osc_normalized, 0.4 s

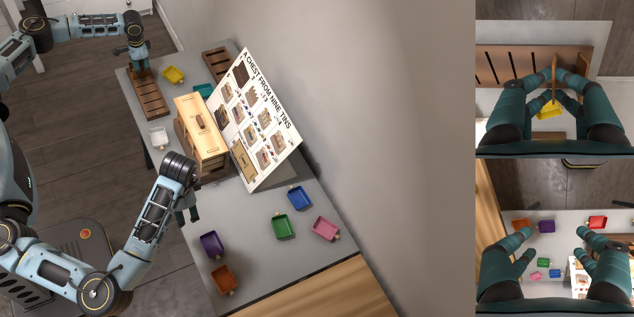R 474 -276 290, 0 0 -100, 0 100 0, 60, tips 19 -38 131, 19 38 131, -19 38 131, -19 -38 131. L 564 422 82, 1 -1 -100, -1 100 -1, 0, tips 19 5 130, 19 -8 130, -19 -8 131, -19 5 131. Base. Camera 341 -724 1352, 27 43 -86, 91 -41 8

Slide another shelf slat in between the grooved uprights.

[0.000, 0.000, 0.000, 0.000, 0.000, 0.000, -0.08, 0.000, 0.000, 0.000, 0.000, 0.000, 0.000, 0.000, 0.000, 0.000, 0.000, 0.000, 0.000, -0.001, 0.000, 0.180, 0.000, 0.000, 0.000, 1.00, 0.000, 0.000, 0.000, 0.000, 0.000, 0.000, 0.000, 0.000, 0.000, 0.000, 0.000, 0.000, 0.000, 0.000, 0.000]
